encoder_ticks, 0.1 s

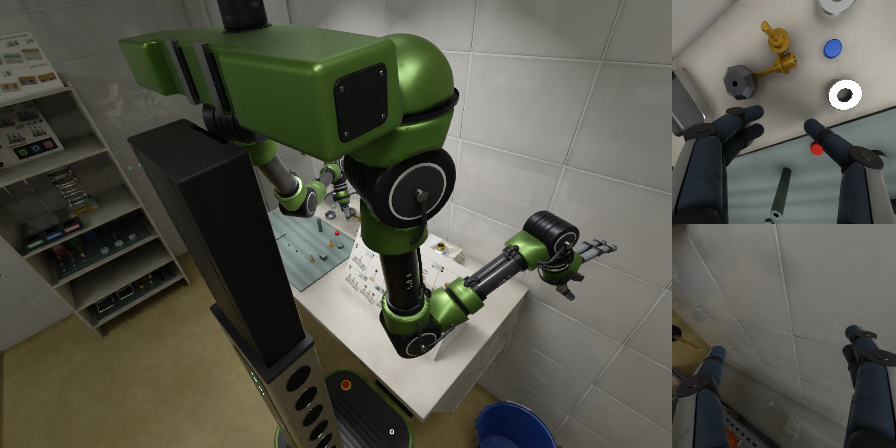R joints 24 -1 120 -6 -99 -5, 539 -435 294, 78 -37 -50, 51 -9 86, 126, tips 0 -75 146, 12 74 147, -12 74 147. L joints 28 19 68 17 -108 29, 529 429 78, 20 14 -97, -53 -81 -23, 44, tips 0 31 145, 12 -30 146, -12 -30 147. Torso joints 770. Base. Camera -224 -471 939, 48 63 -61, 73 -67 -12
2316,2033,3416,1983,923,1988,126,0,-75,146,12,74,147,-12,74,147,2367,2264,2819,2241,823,2373,44,0,31,145,12,-30,146,-12,-30,147,770,0,0,2048

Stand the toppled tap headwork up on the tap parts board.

2316,2033,3416,1983,923,1988,126,0,-75,146,12,74,147,-12,74,147,2395,2296,2773,2411,907,2686,44,0,31,145,12,-31,146,-12,-30,147,770,0,0,2048
